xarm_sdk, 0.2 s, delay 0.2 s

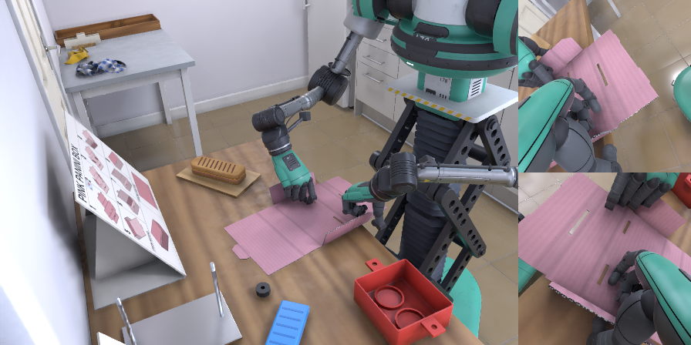R 413 -90 4, -8 -19 -98, -2 98 -19, 27, tips 16 18 106, 16 77 108, 6 43 74, -10 40 67, -21 39 60. L 351 89 4, 1 0 -100, 0 100 0, 29, tips 16 -17 107, 16 -77 108, 6 -44 74, -10 -40 66, -21 -39 60. Base. Camera 959 660 690, -42 -72 -55, -83 54 -8
right.set_servo_cartesian([413.0, -90.5, 3.8, -168.9, -4.8, -179.8])
right.set_gripper_position(239)
right.move_thumb(16.4, 18.2, 106.3)
right.move_index(15.9, 76.9, 108.1)
right.move_middle(6.3, 43.4, 74.4)
right.move_ring(-9.9, 40.2, 66.5)
right.move_little(-21.0, 39.0, 59.6)
left.set_servo_cartesian([351.3, 89.2, 4.2, 179.9, 0.3, -180.0])
left.set_gripper_position(253)
left.move_thumb(15.6, -16.8, 106.6)
left.move_index(16.0, -77.1, 107.6)
left.move_middle(6.1, -43.6, 73.9)
left.move_ring(-10.0, -40.1, 66.2)
left.move_little(-21.0, -39.1, 59.7)
base.move(0.0, 0.0, 0.0)

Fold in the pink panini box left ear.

right.set_servo_cartesian([413.3, -93.2, -3.2, -167.9, -5.0, -180.0])
right.set_gripper_position(252)
right.move_thumb(16.6, 18.1, 106.8)
right.move_index(15.1, 79.6, 110.2)
right.move_middle(6.0, 43.5, 74.9)
right.move_ring(-10.0, 40.2, 66.6)
right.move_little(-21.2, 39.0, 58.9)
left.set_servo_cartesian([354.6, 76.5, 2.3, 179.9, 0.2, -178.5])
left.set_gripper_position(252)
left.move_thumb(15.3, -17.0, 106.6)
left.move_index(15.7, -76.9, 107.5)
left.move_middle(6.4, -43.7, 74.3)
left.move_ring(-10.4, -40.2, 66.4)
left.move_little(-20.6, -39.1, 59.8)
base.move(0.0, -0.2, 0.0)
